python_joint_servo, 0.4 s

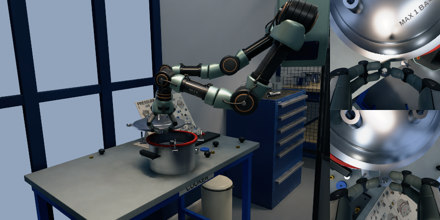R joints 51 -12 41 2 -86 -4, 667 -71 216, 7 18 -98, 97 22 11, 17, tips 0 -19 130, 12 16 132, -12 15 132. L joints 25 -3 86 3 -101 24, 583 194 215, 16 -10 -98, -92 -39 -11, 17, tips 0 18 130, 12 -15 132, -12 -16 132. Torso joints 943. Base. Camera 182 1314 556, 31 -93 -20, -95 -31 -4
right.servo_j([0.882, -0.216, 0.719, 0.029, -1.505, -0.072])
right.gripper.move(0.017)
right.move_thumb(0.000, -0.019, 0.130)
right.move_index(0.012, 0.016, 0.132)
right.move_middle(-0.012, 0.015, 0.132)
left.servo_j([0.437, -0.055, 1.496, 0.049, -1.766, 0.426])
left.gripper.move(0.017)
left.move_thumb(0.000, 0.018, 0.130)
left.move_index(0.012, -0.015, 0.132)
left.move_middle(-0.012, -0.016, 0.132)
torso.move(0.943)
base.move(0.000, 0.000, 0.000)

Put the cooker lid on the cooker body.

right.servo_j([0.869, -0.218, 0.749, 0.025, -1.518, -0.071])
right.gripper.move(0.002)
right.move_thumb(0.000, -0.004, 0.123)
right.move_index(0.012, 0.000, 0.121)
right.move_middle(-0.012, 0.002, 0.124)
left.servo_j([0.430, -0.054, 1.513, 0.051, -1.774, 0.424])
left.gripper.move(0.002)
left.move_thumb(0.000, 0.005, 0.122)
left.move_index(0.012, -0.003, 0.124)
left.move_middle(-0.012, -0.003, 0.123)
